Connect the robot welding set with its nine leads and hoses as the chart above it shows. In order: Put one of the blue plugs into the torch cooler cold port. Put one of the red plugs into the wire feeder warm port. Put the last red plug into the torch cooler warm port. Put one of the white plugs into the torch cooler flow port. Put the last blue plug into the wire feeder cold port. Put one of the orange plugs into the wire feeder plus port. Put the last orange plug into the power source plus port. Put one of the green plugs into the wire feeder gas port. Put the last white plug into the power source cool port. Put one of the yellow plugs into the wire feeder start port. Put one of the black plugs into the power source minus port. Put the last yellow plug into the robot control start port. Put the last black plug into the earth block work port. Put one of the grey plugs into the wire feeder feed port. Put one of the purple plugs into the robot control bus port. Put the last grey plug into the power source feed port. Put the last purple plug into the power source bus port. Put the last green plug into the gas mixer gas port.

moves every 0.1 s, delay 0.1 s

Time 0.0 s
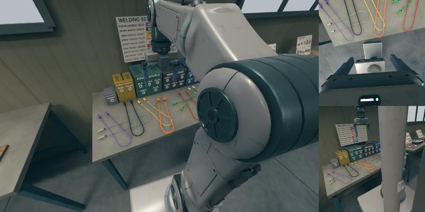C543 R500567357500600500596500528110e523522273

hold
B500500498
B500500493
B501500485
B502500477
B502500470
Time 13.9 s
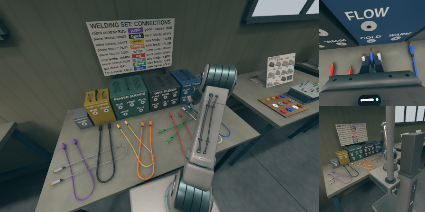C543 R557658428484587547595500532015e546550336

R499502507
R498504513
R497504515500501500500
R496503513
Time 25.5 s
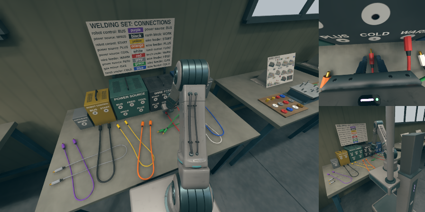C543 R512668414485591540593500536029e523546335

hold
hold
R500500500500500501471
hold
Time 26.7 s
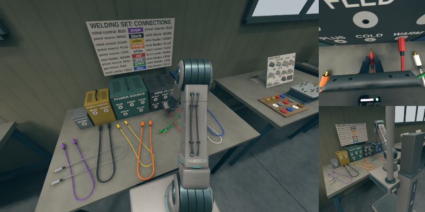C543 R516664415484590540593500536015e525545334

R531456509501501500500
R534457510
R538463511e507494492
R544471513500501500500e511499498
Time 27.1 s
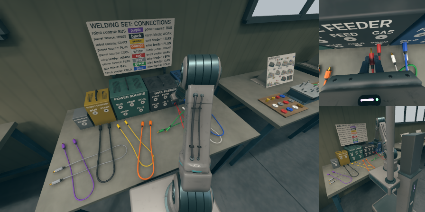C543 R529646419484590541593500536015e526539327

R549483515501501501500e517505506
R552494516
R552505517502501500500
R550514516
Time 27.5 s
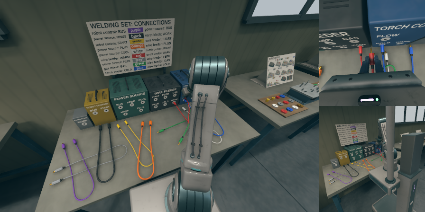C543 R549640425484589542594500535015e533541328

R546524514501501500500
R543531513501501500500
R538535512
R533533511501501500500
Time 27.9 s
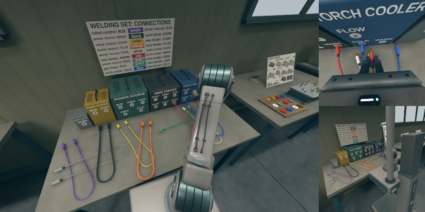C543 R568651431485589543594500533015e544550337

R521525512
R511514512501500500500
R503505508
R501501503
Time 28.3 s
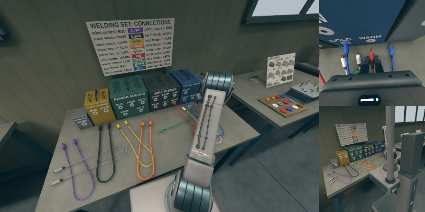C543 R576660436484588544594500533015e551560343

hold
hold
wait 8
R498500506
R496500512
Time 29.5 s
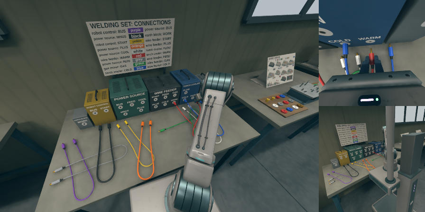C543 R576660436485588544594500533015e552561344

R495500514
R496500512
R496499511
R496500511
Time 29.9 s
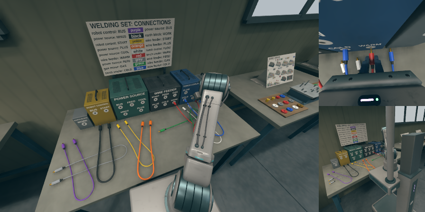C543 R574660441484588544594500533015e550563346

R497500511
R496500513
R496500513
R495500516
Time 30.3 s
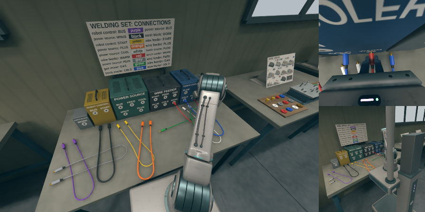C543 R573660444484589543594501533015e549566349

hold
hold
R497500512
R497500510
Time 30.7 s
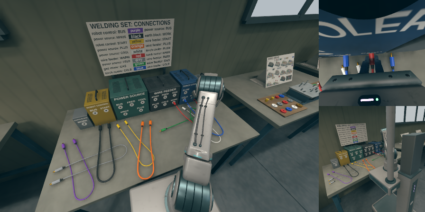C542 R572660446484589542594501534015e549568351

R499500504
R501500500
R501500499
R501500499
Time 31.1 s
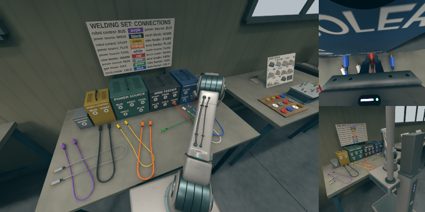C543 R573660445485589544594500533015e549566349

hold
hold
R501500500
R501500500500500500514
hold
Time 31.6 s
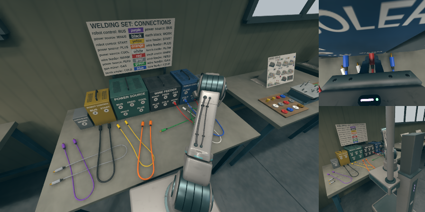C543 R573660445485588544594500533015e550566348

hold
hold
hold
R499493496
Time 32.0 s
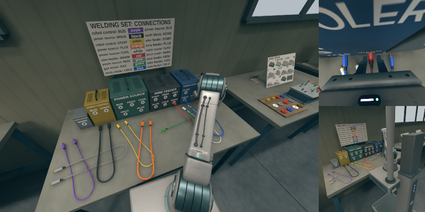C543 R573660445485588544594500533029e550566348

R499484491
R489481483500498500503
R475488476501497501500
R463495473501497501500
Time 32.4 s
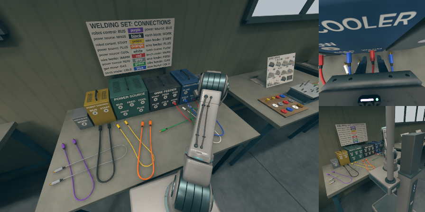C543 R572655441484588544594500534032e548561345

R460499472502497501500e486474481
R460502474501496500500e487479483
R464504476501496500500e492483485
R474507483e497491491
